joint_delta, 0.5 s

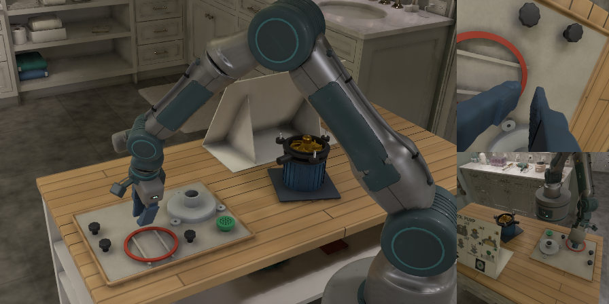R joints -42 36 103 -23 29 145, 518 372 67, 31 3 -95, 95 9 31, 17. Torso joints 185. Camera -510 624 805, 80 -37 -48, -41 -91 2

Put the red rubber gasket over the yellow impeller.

R503515501493484501500
